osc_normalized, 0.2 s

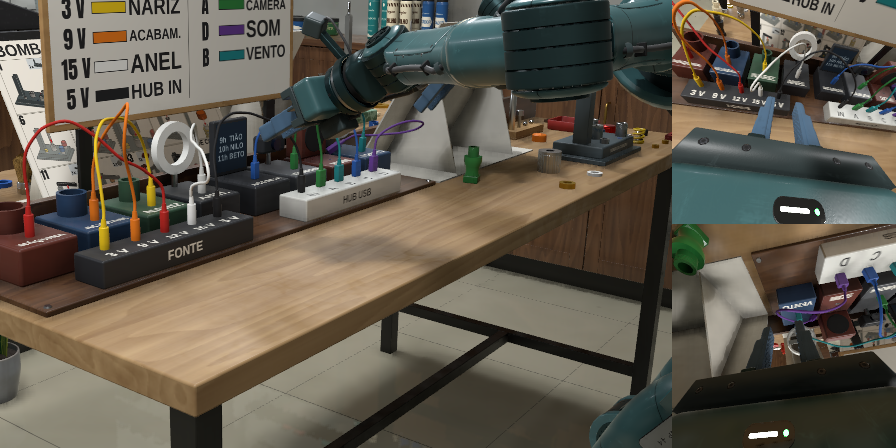R 577 -137 155, 61 5 -79, -7 100 1, 31. L 496 374 182, 86 -5 -50, -6 -100 -1, 26. Base. Camera -235 1257 385, 56 -78 -27, -81 -59 3

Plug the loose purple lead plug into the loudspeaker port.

[0.000, -0.001, -0.003, -0.001, 0.000, 0.006, 0.45, 0.000, 0.000, 0.000, 0.000, 0.000, 0.000, 0.53, 0.000, 0.000, 0.000]
